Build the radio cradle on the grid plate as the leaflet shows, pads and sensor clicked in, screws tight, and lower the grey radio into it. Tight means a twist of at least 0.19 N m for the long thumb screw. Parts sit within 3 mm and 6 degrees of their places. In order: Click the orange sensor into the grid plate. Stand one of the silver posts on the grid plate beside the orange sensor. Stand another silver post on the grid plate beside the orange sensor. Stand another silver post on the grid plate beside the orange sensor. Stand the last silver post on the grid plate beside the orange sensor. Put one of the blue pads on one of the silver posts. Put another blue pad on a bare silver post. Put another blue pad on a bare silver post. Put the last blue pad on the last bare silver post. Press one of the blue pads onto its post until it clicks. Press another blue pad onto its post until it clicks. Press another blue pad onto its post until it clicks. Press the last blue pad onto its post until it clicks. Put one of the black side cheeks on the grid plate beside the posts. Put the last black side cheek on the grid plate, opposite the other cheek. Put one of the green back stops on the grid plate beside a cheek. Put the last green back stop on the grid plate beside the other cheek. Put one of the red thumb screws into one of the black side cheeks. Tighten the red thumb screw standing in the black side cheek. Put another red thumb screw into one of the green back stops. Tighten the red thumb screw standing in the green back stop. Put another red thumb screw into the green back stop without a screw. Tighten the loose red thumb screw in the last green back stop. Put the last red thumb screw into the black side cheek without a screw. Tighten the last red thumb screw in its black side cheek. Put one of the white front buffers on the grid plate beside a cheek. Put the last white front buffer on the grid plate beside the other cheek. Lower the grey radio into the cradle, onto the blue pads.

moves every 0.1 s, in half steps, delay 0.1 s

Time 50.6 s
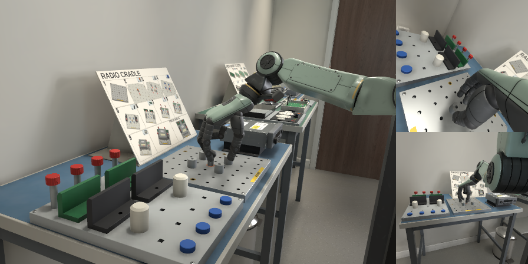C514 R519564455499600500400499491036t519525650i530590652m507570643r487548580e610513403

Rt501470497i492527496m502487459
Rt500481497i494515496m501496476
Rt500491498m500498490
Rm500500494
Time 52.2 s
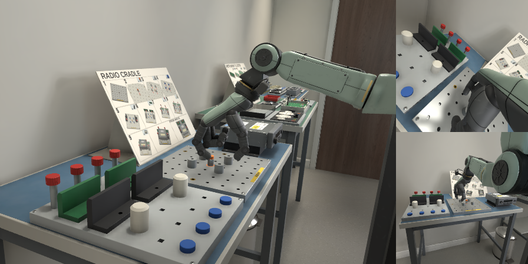C514 R519562441515599494406516529032t522521634i522590633m508553590r487548580e616513403

R499500453507536490500t501508495i501496498
R499500453508536493500t500503499i500497500
R502502452509536495500i501497500
R502504452509538500500i500497500
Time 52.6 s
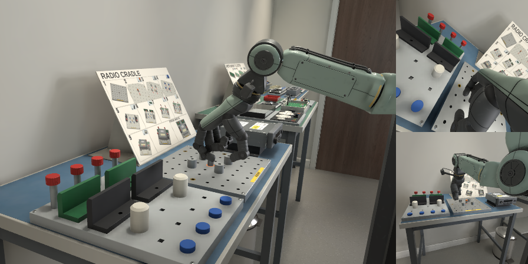C514 R519562431519598496419518555023t522526629i523584631m508553590r487548580e619512406

R501504454510538502500t500503500
R501504454509536504500t500502499i500498499
R501504454507534508500t500501500i500499500
R502506457507534510500t500501500
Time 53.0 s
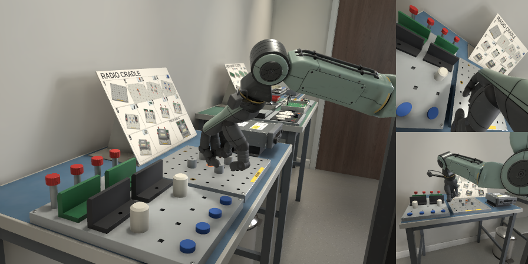C514 R519563422515599498434512575020t522528629i523582630m508553589r487548580e619512408

R503508460506532511500t500503499i500497499m500500499r500500499
R503510464503528512500t500502500i500501500m500499500r500500501
R503512469502524510500i500501500m500500501r500500501
R503512475500522509500m500500501
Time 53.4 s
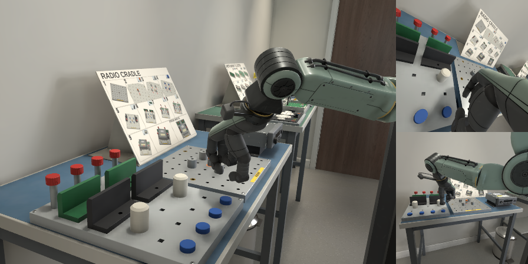C514 R520565413505600500455502589018t522530629i523582630m508552589r487548580e617513411

R501516478499518508500
R500520485499512506500r500500499
R500522491500506504500
R500520496
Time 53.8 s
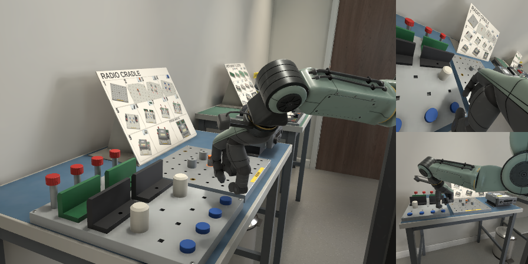C514 R519570409500600500464500593018t522531629i523582630m508552590r487548580e615513412

R501512498
R500504500498500499500
hold
R500500500
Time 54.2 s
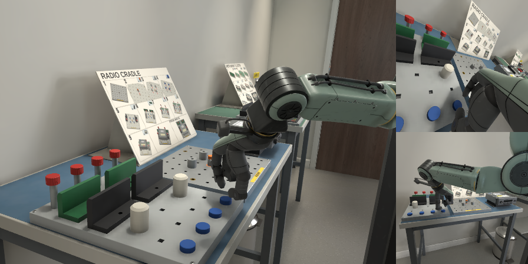C514 R520571409500600500464500593018t522531629i523582630m508552590r487548579e615513412

hold
R500512500
R500526500
R500528500
R500524500t500501500i500499500
